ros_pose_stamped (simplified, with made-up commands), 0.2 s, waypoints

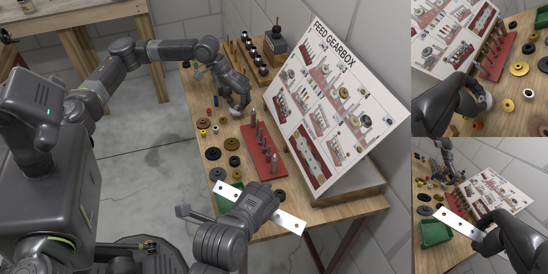R 508 -106 138, 25 28 -93, 62 69 37, 26, tips 15 25 124, 24 66 126, 6 67 125, -10 43 56, -22 42 51. L 551 325 52, 0 0 -100, -82 57 0, 10, tips 15 -32 124, 24 -57 125, 6 -58 126, -10 -43 56, -22 -42 51. Base. Camera 404 -448 782, 2 67 -74, 98 -14 -10
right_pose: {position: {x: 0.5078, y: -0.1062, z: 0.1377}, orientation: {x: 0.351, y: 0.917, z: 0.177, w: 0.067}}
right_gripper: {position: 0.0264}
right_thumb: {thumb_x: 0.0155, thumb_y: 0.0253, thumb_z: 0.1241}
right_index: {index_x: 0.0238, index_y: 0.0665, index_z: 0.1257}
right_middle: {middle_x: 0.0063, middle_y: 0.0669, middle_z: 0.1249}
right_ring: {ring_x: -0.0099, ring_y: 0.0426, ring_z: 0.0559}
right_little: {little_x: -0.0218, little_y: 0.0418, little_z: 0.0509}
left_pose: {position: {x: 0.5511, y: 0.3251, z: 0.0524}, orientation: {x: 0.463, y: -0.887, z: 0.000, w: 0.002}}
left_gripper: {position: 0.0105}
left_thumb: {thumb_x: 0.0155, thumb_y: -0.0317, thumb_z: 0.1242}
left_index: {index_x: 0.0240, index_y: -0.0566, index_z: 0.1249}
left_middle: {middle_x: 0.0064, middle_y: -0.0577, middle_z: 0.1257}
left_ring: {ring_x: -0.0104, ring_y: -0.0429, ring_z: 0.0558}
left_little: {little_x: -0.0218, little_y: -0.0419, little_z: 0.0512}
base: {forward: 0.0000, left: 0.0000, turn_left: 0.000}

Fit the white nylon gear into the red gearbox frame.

right_pose: {position: {x: 0.5074, y: -0.1062, z: 0.1383}, orientation: {x: 0.353, y: 0.916, z: 0.177, w: 0.067}}
right_gripper: {position: 0.0121}
right_thumb: {thumb_x: 0.0177, thumb_y: 0.0502, thumb_z: 0.1162}
right_index: {index_x: 0.0224, index_y: 0.0545, index_z: 0.1220}
right_middle: {middle_x: 0.0057, middle_y: 0.0566, middle_z: 0.1210}
right_ring: {ring_x: -0.0101, ring_y: 0.0429, ring_z: 0.0558}
right_little: {little_x: -0.0212, little_y: 0.0409, little_z: 0.0518}
left_pose: {position: {x: 0.5508, y: 0.3249, z: 0.0761}, orientation: {x: 0.466, y: -0.885, z: 0.001, w: 0.000}}
left_gripper: {position: 0.0000}
left_thumb: {thumb_x: 0.0150, thumb_y: -0.0447, thumb_z: 0.1204}
left_index: {index_x: 0.0229, index_y: -0.0523, index_z: 0.1232}
left_middle: {middle_x: 0.0062, middle_y: -0.0498, middle_z: 0.1223}
left_ring: {ring_x: -0.0107, ring_y: -0.0432, ring_z: 0.0556}
left_little: {little_x: -0.0211, little_y: -0.0410, little_z: 0.0516}
base: {forward: 0.0002, left: 0.0002, turn_left: 0.000}
